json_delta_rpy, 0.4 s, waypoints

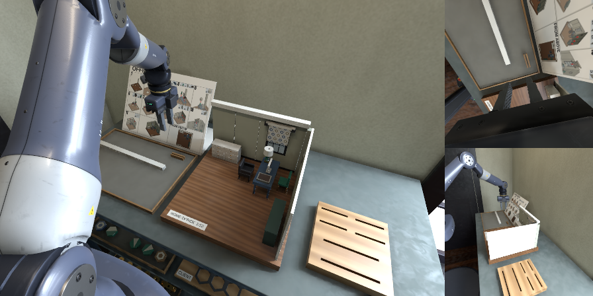R 611 209 197, 0 -1 -100, 100 -6 0, 32. Base. Camera 60 -215 660, 71 28 -65, 37 -93 1

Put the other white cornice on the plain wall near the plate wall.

{"arm": {"position": {"x": -28.2, "y": 128.6, "z": -70.7}, "rotation": {"roll": 0.6, "pitch": -0.1, "yaw": 0.0}}, "base": {"forward": 0.0, "left": -0.2, "turn_left": 0.0}}
